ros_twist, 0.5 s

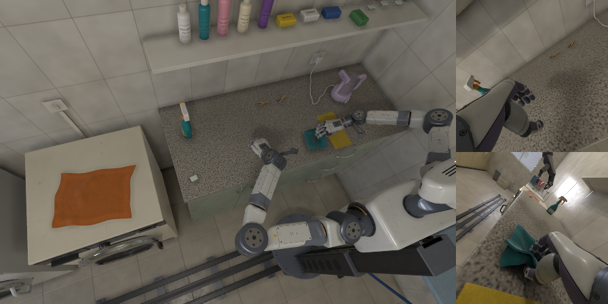R 533 -122 22, 5 28 -96, 15 95 28, 21, tips 15 29 124, 21 65 125, 4 65 125, -13 63 122, -28 63 109. L 500 313 162, 8 -11 -99, -100 0 -9, 47, tips 15 -15 125, 21 -78 125, 4 -78 125, -13 -78 122, -28 -80 109. Base. Camera 123 729 1196, 37 -23 -90, -34 -94 10

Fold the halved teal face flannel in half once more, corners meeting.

right_twist: {linear: {x: 0.000, y: 0.003, z: 0.005}, angular: {x: -0.20, y: 0.05, z: 0.00}}
right_gripper: {position: 0.000}
right_thumb: {thumb_x: 0.004, thumb_y: 0.043, thumb_z: -0.014}
right_index: {index_x: 0.000, index_y: -0.024, index_z: -0.006}
right_middle: {middle_x: 0.000, middle_y: -0.013, middle_z: -0.003}
right_ring: {ring_x: 0.000, ring_y: -0.002, ring_z: 0.000}
right_little: {little_x: 0.000, little_y: 0.000, little_z: 0.000}
left_twist: {linear: {x: 0.000, y: 0.000, z: 0.000}, angular: {x: 0.00, y: 0.00, z: 0.00}}
left_gripper: {position: 0.048}
left_thumb: {thumb_x: 0.000, thumb_y: 0.000, thumb_z: 0.000}
left_index: {index_x: 0.000, index_y: 0.000, index_z: 0.000}
left_middle: {middle_x: 0.000, middle_y: 0.000, middle_z: 0.000}
left_ring: {ring_x: 0.000, ring_y: 0.000, ring_z: 0.000}
left_little: {little_x: 0.000, little_y: 0.000, little_z: 0.000}
cmd_vel: {linear: {x: 0.000, y: 0.000}, angular: {z: 0.000}}
